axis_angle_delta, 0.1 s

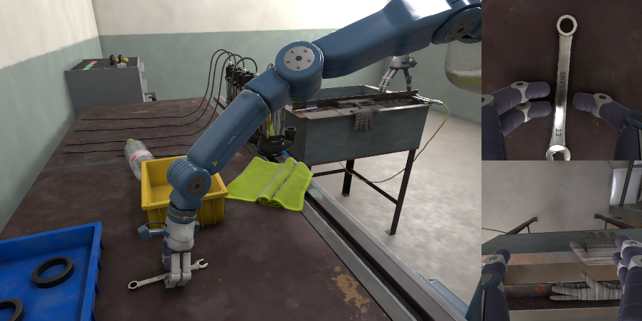R 659 -225 215, 0 0 -100, 0 100 0, 126, tips 0 -75 146, 12 74 147, -12 74 147. L 79 845 1, -7 27 -96, 99 15 -3, 24, tips 0 21 129, 12 -21 131, -12 -19 128. Camera -442 830 511, 87 -26 -42, -29 -96 -2

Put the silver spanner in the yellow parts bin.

right position: 0.0 0.1 0.0; rotation: -0.34 -0.94 -0.02 0.1
left position: 0.1 -0.1 -0.5; rotation: -0.29 -0.11 -0.95 0.4; gripper: 2.7; thumb: 0.0 0.1 0.1; index: 0.0 -0.1 0.0; middle: 0.0 -0.3 0.3
